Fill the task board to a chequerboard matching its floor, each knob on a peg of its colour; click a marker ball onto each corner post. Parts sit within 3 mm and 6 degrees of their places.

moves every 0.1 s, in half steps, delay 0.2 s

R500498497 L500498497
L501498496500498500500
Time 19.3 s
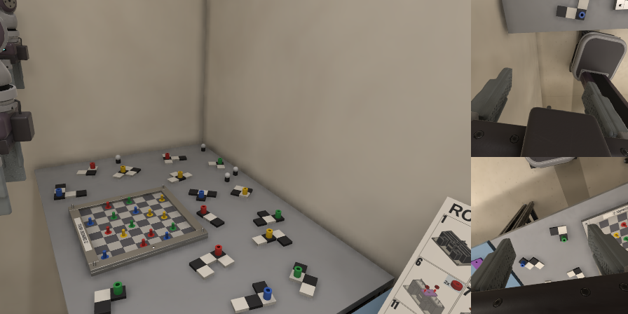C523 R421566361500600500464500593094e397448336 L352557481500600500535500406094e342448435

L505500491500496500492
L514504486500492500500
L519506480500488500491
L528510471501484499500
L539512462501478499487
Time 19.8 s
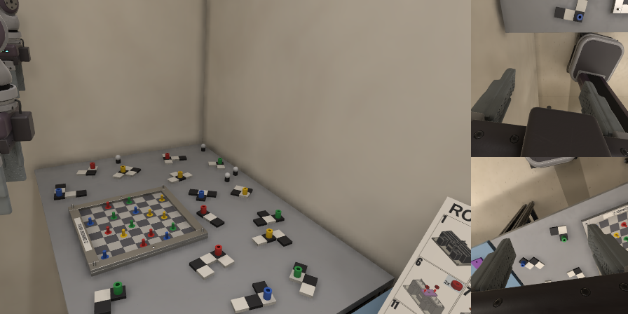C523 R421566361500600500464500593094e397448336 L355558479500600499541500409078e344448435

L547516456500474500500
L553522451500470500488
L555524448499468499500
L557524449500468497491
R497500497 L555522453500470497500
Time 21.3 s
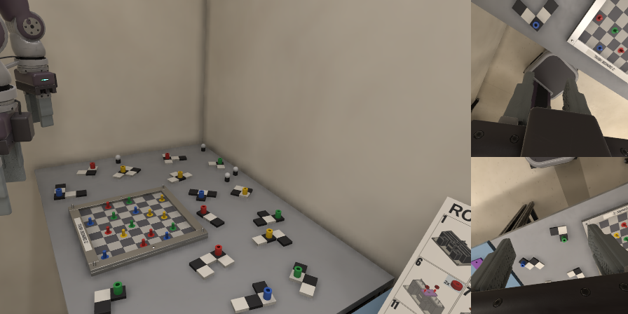C523 R421566361500600500464500593094e397448336 L382570455501600500583499444041e361451428

hold
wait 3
L498496496
hold
hold
L497498497
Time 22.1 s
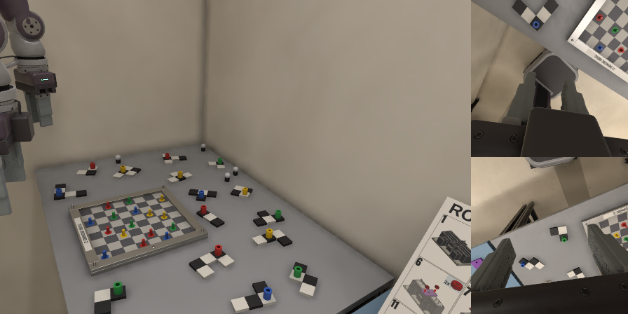C523 R421566361500600500464500593094e397448336 L382569455500600500583500444036e361451428

B504501502
B513505508
B524511515
B536516522
B545519528
B551522532
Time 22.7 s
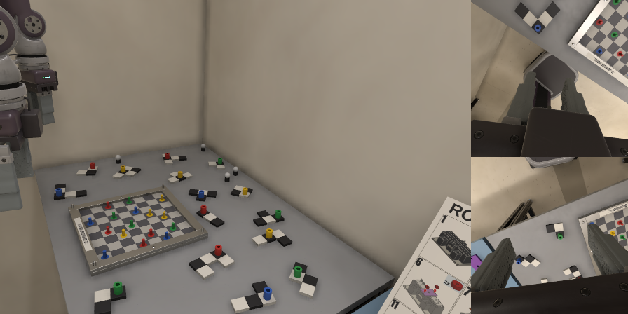C523 R424566365500600500462500593094e402448342 L383569459501600501584500446036e363451433

B554524534
B555524534
B552523532
B547520529
B539517524
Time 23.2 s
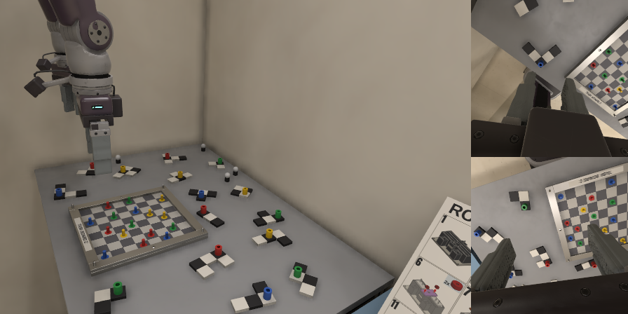C523 R443567400500600500451500587094e423448372 L391570488500600500590500456036e373451458

B528512518
B516507510
hold
hold
hold
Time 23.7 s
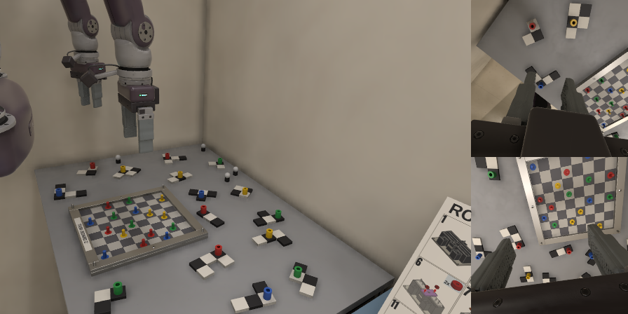C523 R452567424500600499444500583094e434448394 L393570507500600500593500464036e378451475

hold
hold
hold
hold
hold
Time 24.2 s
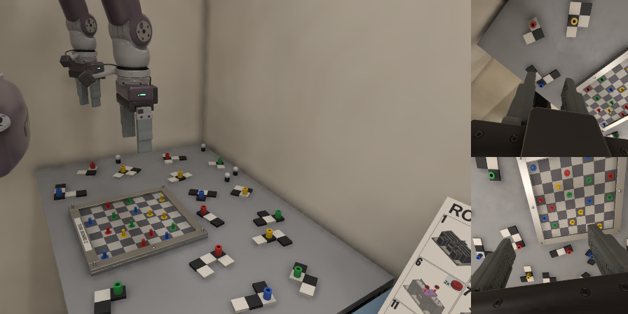C523 R452566423500600500444500583094e434448394 L393570506500600500593500464036e378451475

hold
hold
R501502497 L501502497
R502514499e500514500 L502514499e500514500
R499530498e499532498 L499528498e499532498
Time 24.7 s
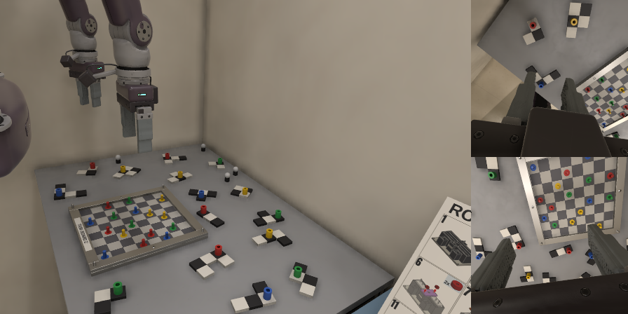C523 R452566423500600500444500583094e434448394 L393569506500600500593500464036e378451475

R499542498e500542500 L498540497e500542500
R498546497e502546503 L498546497e502546503
R498546497e502544503 L499546498e502546503
R499538498e499540498 L499536498e499540498
R501522497e496528493 L501522497e497528492
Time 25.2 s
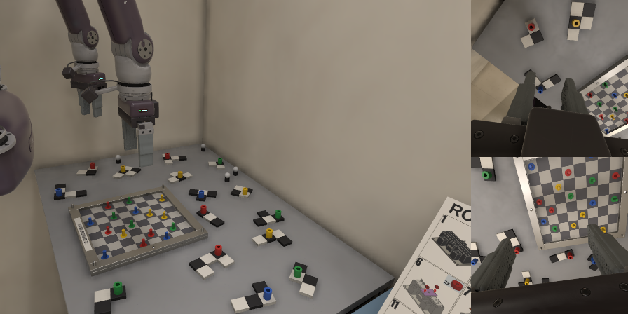C523 R452577423500600500444500583094e435460395 L393580506500600500593500464036e379463476

hold
hold
hold
hold
R499500498
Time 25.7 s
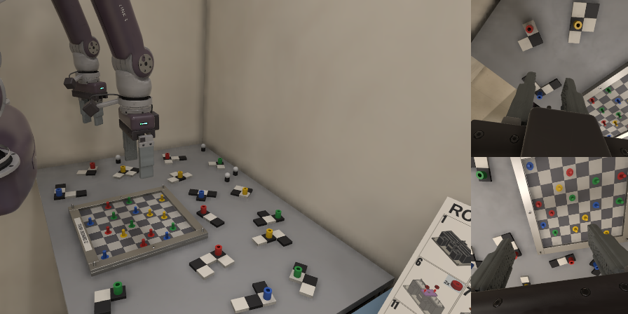C523 R452581423500600500444500583094e434463394 L393584506500600500593500464036e378466475

R501500497 L498498497
R502502496
R508504494500498500495
R518510495500496500500
R527516494500494500494
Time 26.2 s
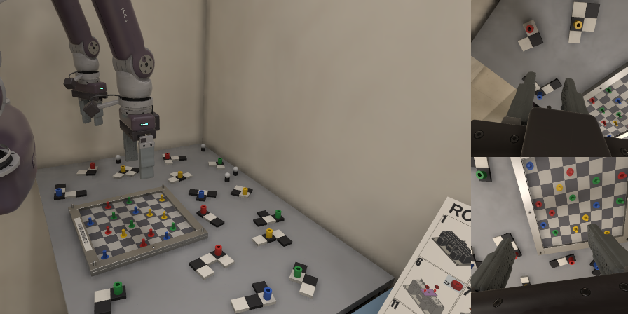C523 R452582423500600500444500583094e435463394 L393584506500600500593500464036e378466475

R535520491500492500500
R544526490502490499492
R552532487502490499500
R558534486501488497490
R564538484501486497500
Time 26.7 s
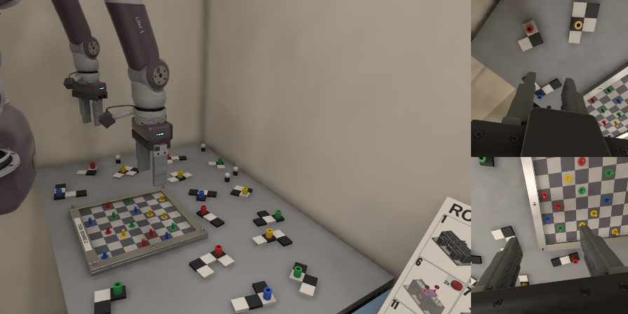C523 R462588421499600500438500578075e444470396 L393584506500600500593500464036e378466475

R567542485500486500490
R568544484500486500500
R571544484501486497491
R573544483501486497500
R568546484501486497493
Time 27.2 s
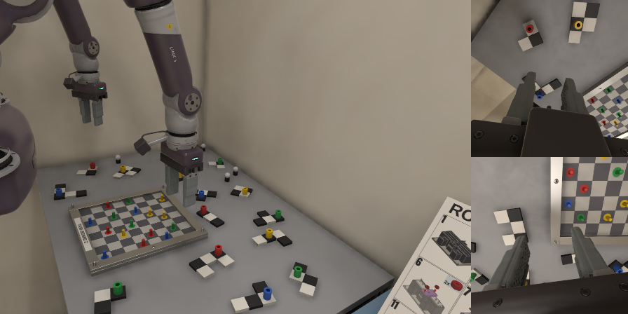C523 R481600417499600500428499570046e459482396 L393584506500600500593500464036e378466475

R558550486501488497500
R544552487501490497496
R536548489501492497500
R528540491501494497500
R517534496
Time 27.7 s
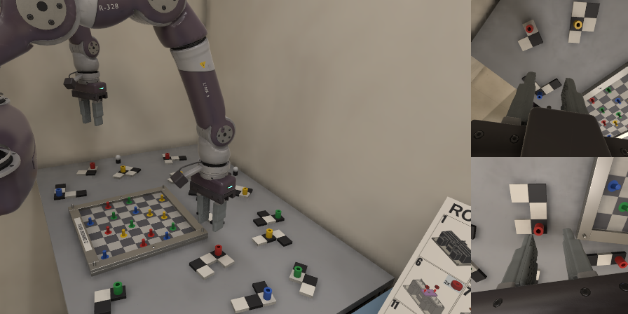C523 R497614414499600500421499561035e471496395 L393584506500600500593500464036e378466475

R508530497
R502520496500498500500
R502510496500498500503
R501504497
hold
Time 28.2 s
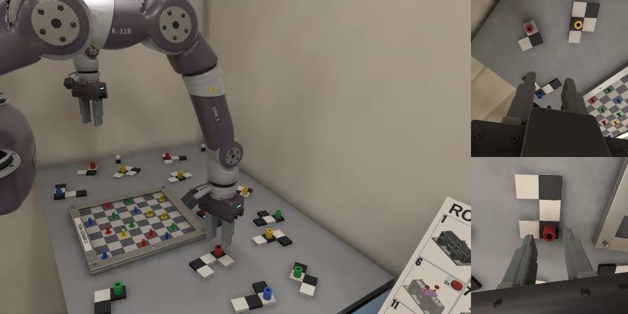C523 R501622413499600500419500559035e473503395 L393584506500600500593500464036e378466475

R499498498500500500496
hold
hold
hold
hold
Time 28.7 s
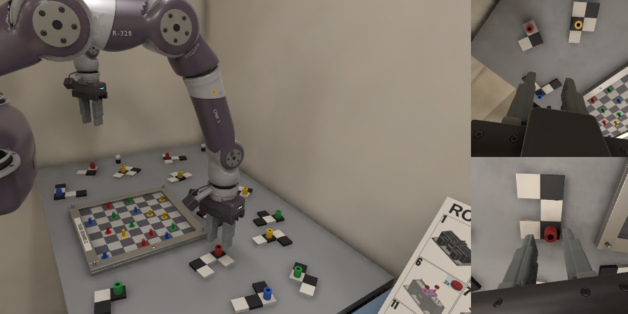C523 R501623413499600500419500559034e474503395 L393584506500600500593500464036e378466475

hold
R496498498
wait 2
R499502498
R499508498
R500514500501500497500
R500516500
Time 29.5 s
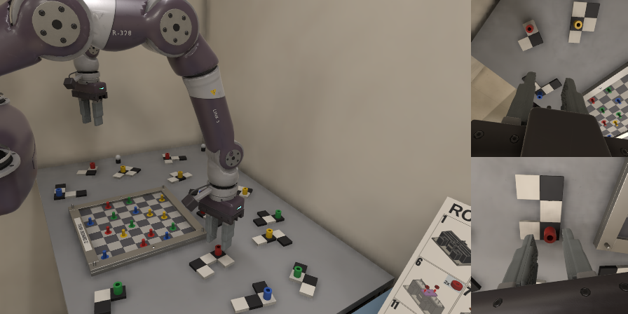C523 R500623413499600500419500559034e474504396 L393584506500600500593500464036e378466475

R500518500
R500520500
R497516499
R497508499
hold
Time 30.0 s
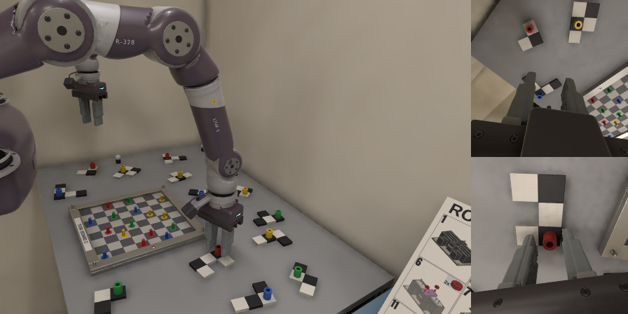C523 R501629413500600500419501559034e474509397 L393584506500600500593500464036e378466475

hold
R499498498500502500466
hold
hold
hold
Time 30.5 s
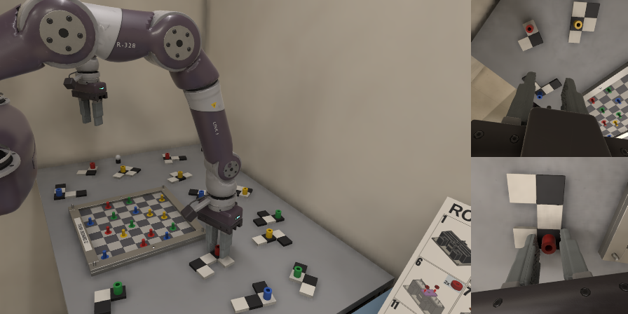C523 R500629413500600500420501560015e474509397 L393584506500600500593500464036e378466475

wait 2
R499494498
R499486498
R499476498
R497466499
R494456502
R486450504
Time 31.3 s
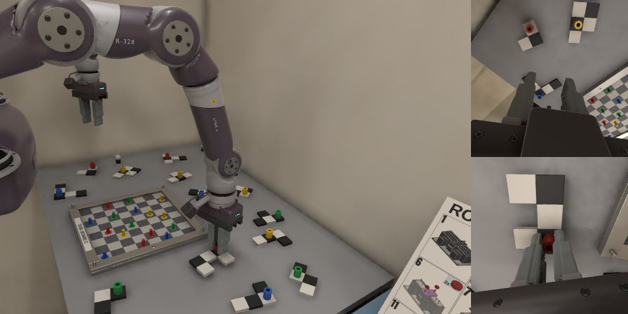C523 R500626413501600500420501560015e473505396 L393584506500600500593500464036e378466475

R466452510
R447456521501502502500
R431464529501504502500
R421476533498504501500
R419488534498504501500
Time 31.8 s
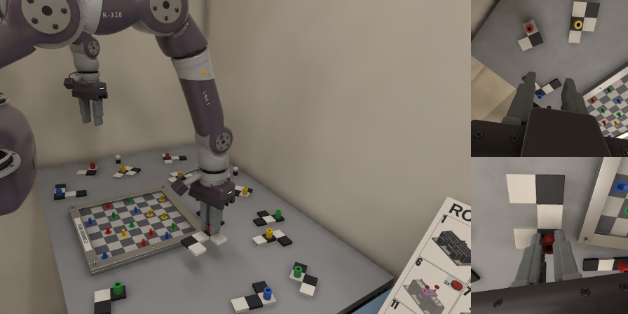C523 R493614416501600500420501560015e468494397 L393584506500600500593500464036e378466475

R418496535501504502500
R417500538501504502500
R418500540501504502500
R423502539501504502500
R424502541501504502500
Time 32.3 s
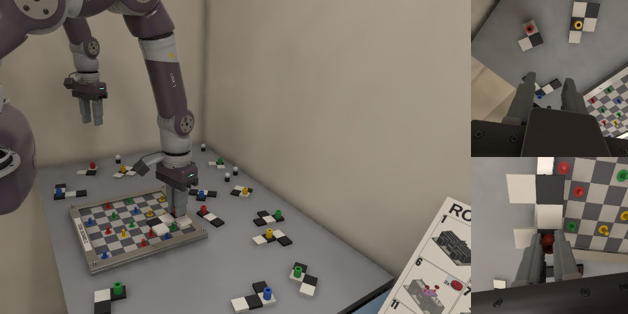C523 R469611428501600499423501564015e451489409 L393584506500600500593500464036e378466475

R424502541501504502500
R422500542501504502500
R419498541501504502500
R417498541501504502500
R420500538501504502500
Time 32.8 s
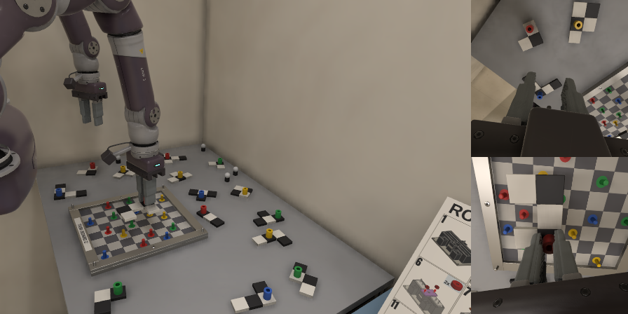C523 R448612440501600499425501567015e436489417 L393584506500600500593500464036e378466475

R429502537501504502500
R435504533
R442506529501502502500
R449512524501504502500
R457516521
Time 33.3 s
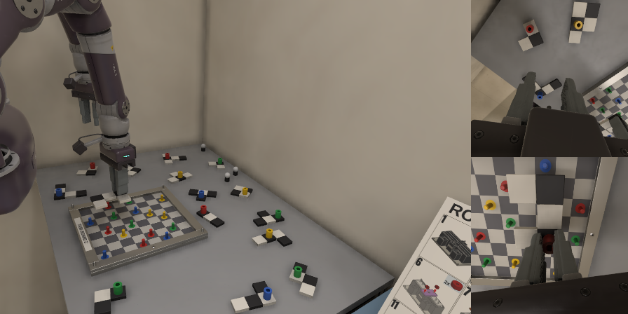C523 R428612450501600499428501569015e422491423 L393584506500600500593500464036e378466475

R468520516
R478524510
R489524505
R497522499
R499516496
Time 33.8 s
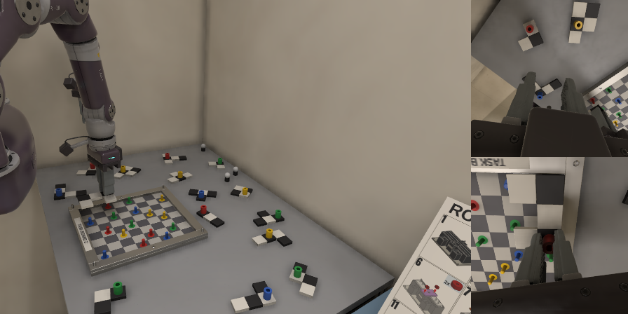C523 R420617455500600499429501570015e417496426 L393584506500600500593500464036e378466475

R501506497
hold
R499500498
hold
hold
